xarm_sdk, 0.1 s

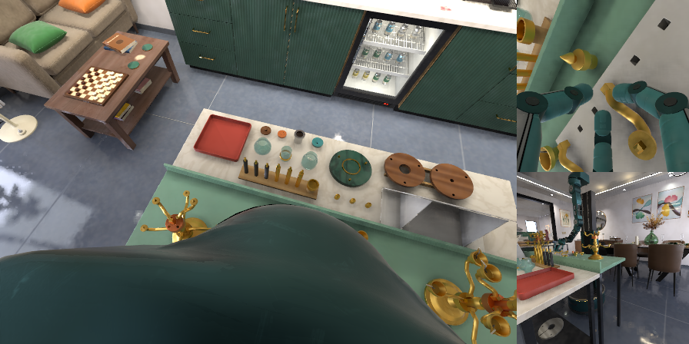R 290 -155 829, 70 3 -72, -72 -3 -70, 24, tips 0 -20 153, 18 10 152, -18 10 152. Base. Camera 91 18 1719, 44 13 -89, 28 -96 0
arm.set_servo_cartesian([290.3, -154.9, 829.4, -135.7, 0.0, -87.7])
arm.set_gripper_position(138)
arm.move_thumb(0.0, -20.5, 152.6)
arm.move_index(17.6, 10.2, 152.3)
arm.move_middle(-17.5, 10.1, 152.1)
base.move(0.0, 0.0, 0.0)

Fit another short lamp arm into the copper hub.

arm.set_servo_cartesian([291.2, -154.6, 823.3, -135.8, 0.0, -87.4])
arm.set_gripper_position(140)
arm.move_thumb(0.0, -20.7, 152.6)
arm.move_index(17.7, 10.6, 152.4)
arm.move_middle(-17.7, 10.5, 152.3)
